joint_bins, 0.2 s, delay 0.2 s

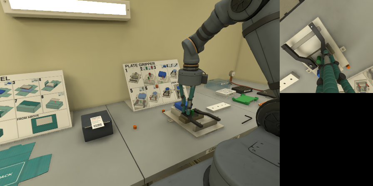R joints 82 -78 22 102 -18 66 148, 434 -182 915, 0 0 -100, -18 98 0, 16. Torso joints 683. Base. Camera -21 238 1222, 88 -34 -34, -38 -93 -4

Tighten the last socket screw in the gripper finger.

125 131 126 131 129 126 36 31 128 128 128 128
